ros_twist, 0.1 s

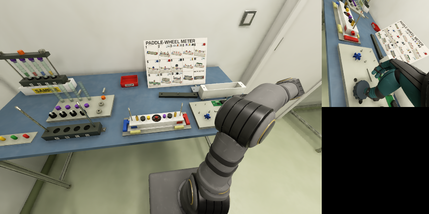R 368 -252 85, 0 0 -100, 85 53 0, 38, tips 13 14 105, 20 64 106, 5 64 105. Base. Head -7 47. Camera 18 148 530, 68 -8 -73, -12 -99 0

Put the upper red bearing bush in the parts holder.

twist: {linear: {x: 0.090, y: 0.179, z: 0.108}, angular: {x: -0.01, y: 0.00, z: 0.20}}
gripper: {position: 0.029}
thumb: {thumb_x: 0.000, thumb_y: 0.000, thumb_z: 0.000}
index: {index_x: 0.000, index_y: 0.000, index_z: 0.000}
middle: {middle_x: 0.000, middle_y: 0.018, middle_z: -0.004}
cmd_vel: {linear: {x: 0.000, y: 0.000}, angular: {z: 0.00}}
head: {pan: 0.00, tilt: 0.00}
